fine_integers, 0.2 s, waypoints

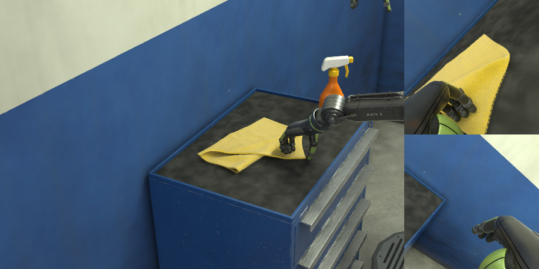R 356 59 337, 0 0 -100, 100 0 0, 96, tips 15 -12 123, 21 106 124, 4 106 125, -13 107 122, -28 104 102. L 389 541 17, 7 -1 -100, -97 24 -7, 46, tips 15 -16 124, 21 -77 125, 4 -77 125, -12 -78 121, -28 -79 109. Camera -159 1861 867, 49 -72 -48, -84 -54 -6
35561,5864,33659,-22218,-22206,19,9600,1492,-1201,12307,2112,10563,12425,394,10631,12533,-1256,10667,12163,-2816,10434,10224,38862,54089,1701,-18972,24374,-846,4645,1495,-1564,12436,2085,-7688,12548,398,-7730,12514,-1231,-7762,12145,-2783,-7922,10915

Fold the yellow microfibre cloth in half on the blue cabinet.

35535,5898,33667,-22220,-22208,37,9600,1492,-1200,12307,2112,10562,12425,393,10631,12533,-1256,10666,12164,-2816,10434,10224,38821,54095,1419,-18950,24372,-887,2655,1484,-2049,12435,2085,-7188,12548,398,-7229,12514,-1231,-7262,12145,-2705,-7449,10912
